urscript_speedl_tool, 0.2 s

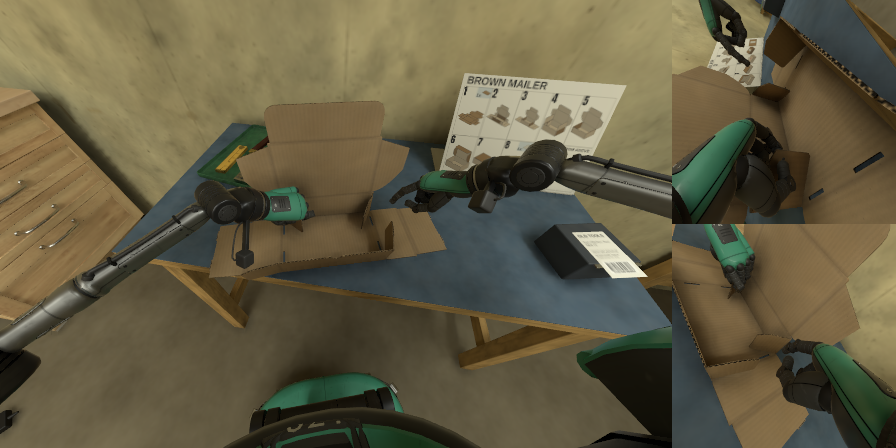R 200 375 338, -5 100 3, -66 -5 74, 0, tips 33 78 95, 33 114 119, 5 41 64, -10 38 59, -22 37 54. L -93 439 372, -3 87 49, -97 9 -22, 0, tips 20 -41 102, 18 -58 108, 7 -45 61, -10 -43 56, -22 -42 51. Base. Head -9 43. Camera 1278, 2 77 63, 100 -2 0

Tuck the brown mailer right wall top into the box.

speedl(in_tool([-0.180, -0.106, -0.023, 0.16, -0.04, -1.05]), a=5) # right
rq_move(255) # right
set_thumb([0.000, 0.000, 0.000]) # right
set_index([-0.008, -0.007, 0.003]) # right
set_middle([0.000, 0.000, 0.000]) # right
set_ring([0.000, 0.000, 0.000]) # right
set_little([0.000, 0.000, 0.000]) # right
speedl(in_tool([0.001, -0.001, -0.001, 0.00, 0.00, 0.00]), a=5) # left
rq_move(255) # left
set_thumb([0.000, 0.000, 0.000]) # left
set_index([0.000, 0.000, 0.000]) # left
set_middle([0.000, 0.000, 0.000]) # left
set_ring([0.000, 0.000, 0.000]) # left
set_little([0.000, 0.000, 0.000]) # left
set_base([0.000, 0.000, 0.00])
set_head([0.00, 0.00])
